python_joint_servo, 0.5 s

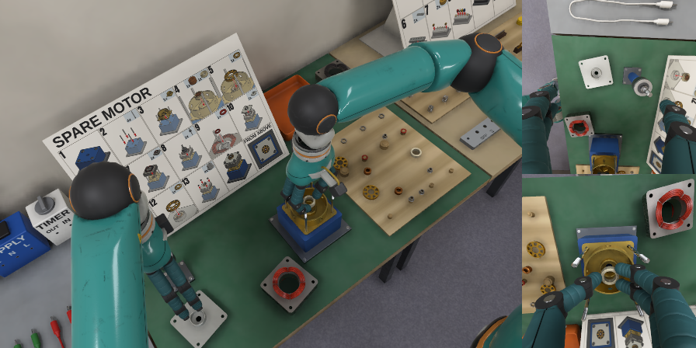R joints 122 49 -69 92 100 -97 -5, 522 -49 108, 1 4 -100, 24 97 4, 16, tips 0 -18 146, 12 16 147, -12 16 147. L joints 127 63 -73 73 -78 105 26, 597 223 172, 0 0 -100, 97 -26 -1, 126, tips 0 75 146, 12 -74 147, -12 -74 146. Torso joints 356. Base. Camera 277 262 778, 44 -36 -82, -75 -65 -11
right.servo_j([2.130, 0.858, -1.200, 1.604, 1.748, -1.686, -0.087])
right.gripper.move(0.016)
right.move_thumb(0.000, -0.018, 0.146)
right.move_index(0.012, 0.016, 0.147)
right.move_middle(-0.012, 0.016, 0.147)
left.servo_j([2.218, 1.094, -1.280, 1.276, -1.359, 1.831, 0.455])
left.gripper.move(0.126)
left.move_thumb(0.000, 0.075, 0.146)
left.move_index(0.012, -0.074, 0.147)
left.move_middle(-0.012, -0.074, 0.146)
torso.move(0.356)
base.move(0.000, 0.000, 0.000)

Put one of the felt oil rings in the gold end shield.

right.servo_j([2.100, 0.857, -1.209, 1.623, 1.723, -1.661, -0.082])
right.gripper.move(0.012)
right.move_thumb(0.000, -0.015, 0.145)
right.move_index(0.012, 0.014, 0.146)
right.move_middle(-0.012, 0.014, 0.146)
left.servo_j([2.218, 1.093, -1.280, 1.275, -1.360, 1.831, 0.455])
left.move_middle(-0.012, -0.074, 0.147)
